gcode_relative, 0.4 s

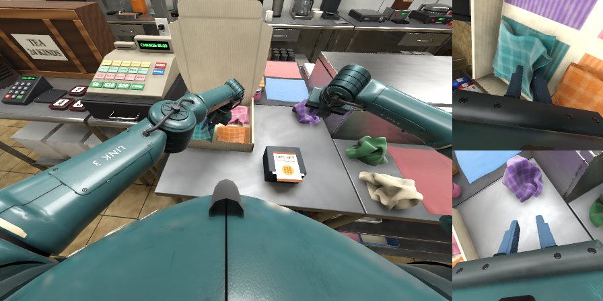R 549 -328 161, 57 -27 -77, -43 -90 0, 30. L 588 88 39, 0 55 -84, 0 -84 -55, 18. Base. Head 0 52. Camera 104 0 497, 62 0 -79, 0 -100 0

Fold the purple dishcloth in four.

T2 G91 G1 X-4.5 Y-14.5 Z10.1 A-6.5 B0.0 C-0.1 S22.7
